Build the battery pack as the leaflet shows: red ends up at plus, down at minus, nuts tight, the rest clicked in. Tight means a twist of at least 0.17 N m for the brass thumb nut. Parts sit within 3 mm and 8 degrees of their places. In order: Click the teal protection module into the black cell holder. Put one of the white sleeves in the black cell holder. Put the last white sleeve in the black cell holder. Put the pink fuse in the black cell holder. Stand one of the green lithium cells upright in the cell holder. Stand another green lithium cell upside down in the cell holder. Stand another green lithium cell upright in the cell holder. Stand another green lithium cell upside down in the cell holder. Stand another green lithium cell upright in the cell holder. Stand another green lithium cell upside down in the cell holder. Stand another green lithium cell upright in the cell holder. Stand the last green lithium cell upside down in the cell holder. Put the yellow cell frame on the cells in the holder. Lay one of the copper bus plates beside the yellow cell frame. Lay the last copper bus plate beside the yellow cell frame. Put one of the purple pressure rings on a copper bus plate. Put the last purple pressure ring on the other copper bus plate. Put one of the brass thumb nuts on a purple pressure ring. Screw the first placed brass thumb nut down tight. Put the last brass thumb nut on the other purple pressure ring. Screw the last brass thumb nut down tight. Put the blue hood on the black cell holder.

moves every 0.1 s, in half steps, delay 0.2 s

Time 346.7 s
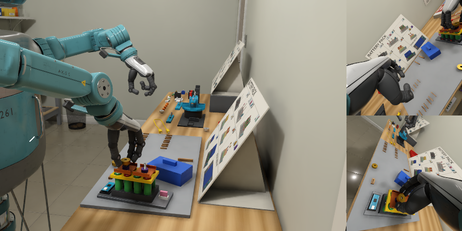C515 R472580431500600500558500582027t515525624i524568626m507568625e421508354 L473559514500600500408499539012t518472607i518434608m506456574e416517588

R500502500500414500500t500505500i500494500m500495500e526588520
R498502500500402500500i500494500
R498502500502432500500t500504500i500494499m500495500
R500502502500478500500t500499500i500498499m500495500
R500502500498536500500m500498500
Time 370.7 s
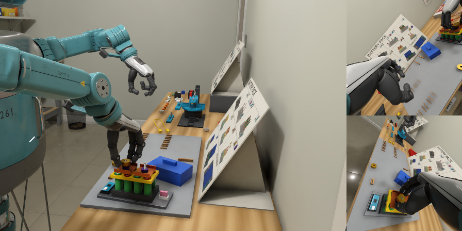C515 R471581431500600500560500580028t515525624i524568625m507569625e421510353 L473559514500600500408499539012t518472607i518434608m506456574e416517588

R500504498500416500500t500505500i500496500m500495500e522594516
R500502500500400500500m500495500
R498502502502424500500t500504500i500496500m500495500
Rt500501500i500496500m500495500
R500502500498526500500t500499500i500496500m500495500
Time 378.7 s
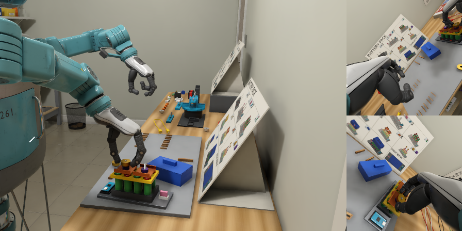C515 R472581431500600499599500487028t515525624i523568625m507569626e431510369 L473559514499600500408499539012t518472607i518434608m506456574e416517588

R500502498502410500500m500494500e465486458
R502502500502420500500t500505500i500495500m500494500
R502498500502438500500t500504500i500493500m500499500
R502500500502468500500t500499500i500494500
hold
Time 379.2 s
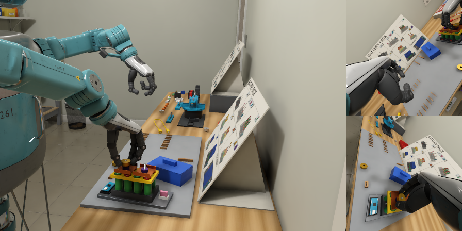C515 R471581431500600499576500565019t515529625i523564626m507564626e421508355 L473559514500600500408499539012t518472607i518434608m506456574e416517588

Rt500509498i500497498m500495498
R500500498500510500500t500517495i499494497m499492497e502494506
R500500498498530500500t500512497i499497498m499495498
R500500500498546500500t500512496i499495498m499494498
R502500500500554500500t501513496i499494498m500492497
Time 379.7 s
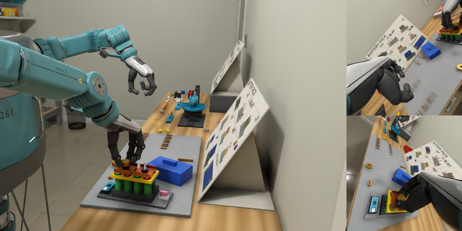C515 R471581431500600500574500567016t516530624i524561625m506563625e421507354 L473559514500600500408499539012t518472607i518434608m506456574e416517588

R502498498502556500500t503515496i499493498
R502498500500556498500
R502498500500554498500e522496532
R502498500500554500500
R502498498500554500500t505517495m499491497
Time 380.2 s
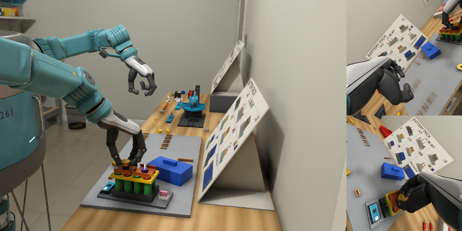C515 R471581431500600500597500525015t513531624i525560625m507563625e424509358 L473559514500600500408499539012t518472607i518434608m506456574e416517588

R502500498500556500500t506519494i498492497m499490496
R502498498500556500500t507521493i498491497m499489496e523494544
R500498498500554500500m500490496
R500498498500554500500
R500500498500556500500t508521493i497492497
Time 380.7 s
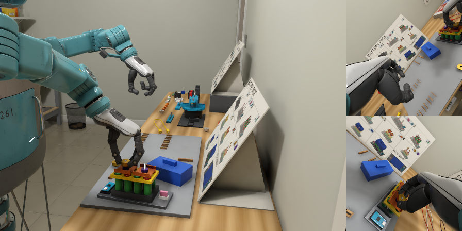C515 R472581431500600500597500477014t512531624i525559625m506562625e430508368 L473559514500600500408499539012t518472607i518434608m506456574e416517588

R500500498498546500500
R500498498498524502500
R500498498500508502500
Rt510521493
hold
